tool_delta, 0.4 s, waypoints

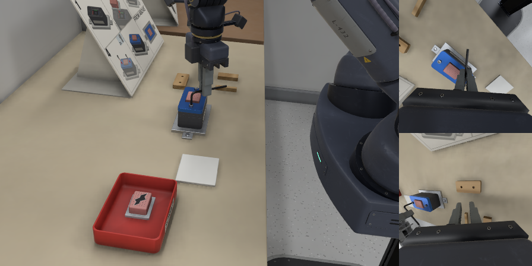R 12 444 1076, -5 91 -42, 10 42 90, 18. L 38 424 837, 4 100 1, 48 -1 -88, 4. Base. Camera 521, 3 54 84, 100 -6 0

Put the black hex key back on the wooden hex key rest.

R500500500 L500498498500500494496 B500500500
